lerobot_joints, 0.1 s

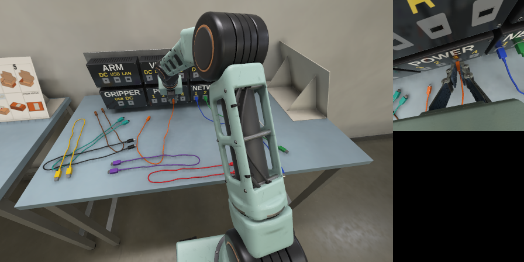R joints -8 35 11 87 -31 30 39, 710 146 86, 55 -1 -84, -1 -100 0, 11. Torso joints 270. Base. Head -8 45. Camera -1 124 559, 70 -10 -71, -14 -99 0
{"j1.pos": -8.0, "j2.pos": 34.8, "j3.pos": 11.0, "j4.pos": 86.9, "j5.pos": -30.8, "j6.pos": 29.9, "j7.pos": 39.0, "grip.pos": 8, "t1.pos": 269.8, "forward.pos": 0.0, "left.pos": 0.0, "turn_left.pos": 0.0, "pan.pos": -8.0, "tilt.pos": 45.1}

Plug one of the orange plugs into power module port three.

{"j1.pos": -7.7, "j2.pos": 36.6, "j3.pos": 11.1, "j4.pos": 84.4, "j5.pos": -30.8, "j6.pos": 30.1, "j7.pos": 38.3, "grip.pos": 0, "t1.pos": 269.7, "forward.pos": -0.1, "left.pos": 0.0, "turn_left.pos": 0.0, "pan.pos": -8.0, "tilt.pos": 45.2}
